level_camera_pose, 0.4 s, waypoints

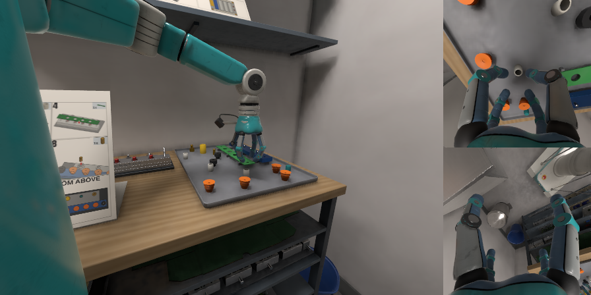R 401 71 7, 0 100 0, -64 0 77, 126, tips 0 -73 123, 72 0 123, 0 72 123, -72 0 123. L 80 162 499, 0 100 0, -80 0 60, 42, tips 0 28 123, 28 0 123, 0 -27 123, -28 0 123. Base. Head 50 15. Camera 1118, 0 26 97, 100 0 0
R600518252500600500436500577126t500500500i500500500m500500500r500500500 L520541375500600500420500560042t500500500i500500500m500500500r500500500 B500500500 E500500

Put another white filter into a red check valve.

L520542375501600501420500560041
